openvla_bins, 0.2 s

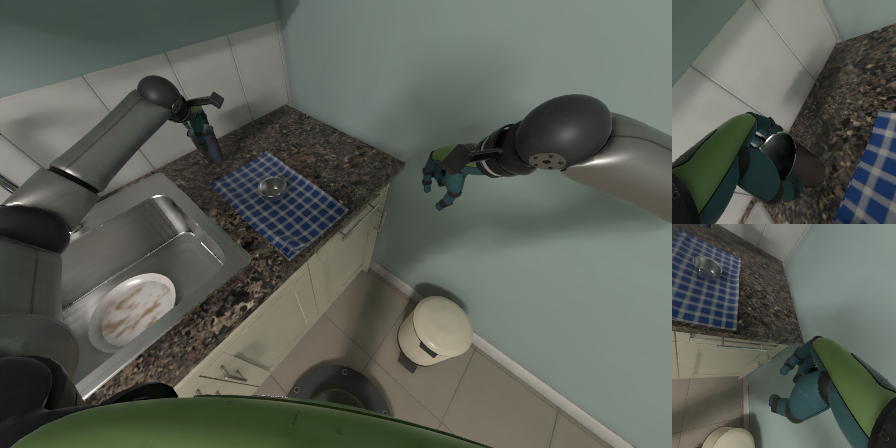R 193 -56 464, 0 60 80, -28 -77 57, 18, tips 15 24 124, 15 70 125, 7 44 74, -10 40 66, -22 39 60. L -392 -259 706, -11 49 87, 24 86 -45, 62, tips 16 -10 124, 21 -86 125, 4 -88 125, -13 -82 121, -28 -83 110. Camera 533, 0 -60 -80

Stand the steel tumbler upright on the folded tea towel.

128 128 128 128 128 128 49 128 128 128 128 128 128 128 128 128 128 128 128 128 128 128 161 137 121 127 135 138 126 128 128 128 128 128 128 128 128 128 128 128 128 128 128 128
